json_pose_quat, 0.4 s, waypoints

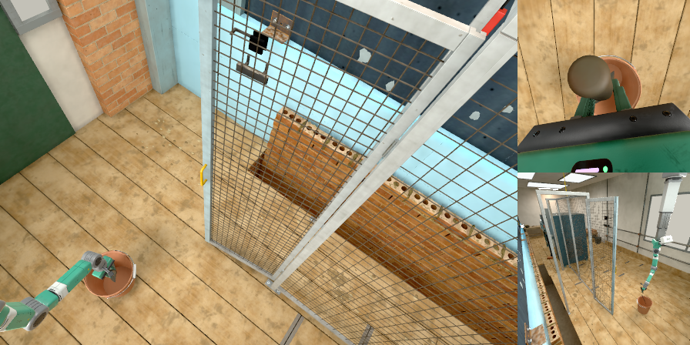R 270 -182 467, -10 -17 -98, -86 51 0, 30. Base. Camera -224 -675 2349, 48 -21 -85, -17 -98 14
{"arm": {"position": [0.270, -0.182, 0.467], "rotation": [0.086, 0.491, -0.865, 0.050], "gripper": 0.030}, "base": [0.000, 0.000, 0.000]}

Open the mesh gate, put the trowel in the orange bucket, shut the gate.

{"arm": {"position": [0.271, -0.182, 0.371], "rotation": [0.083, 0.491, -0.866, 0.050], "gripper": 0.000}}
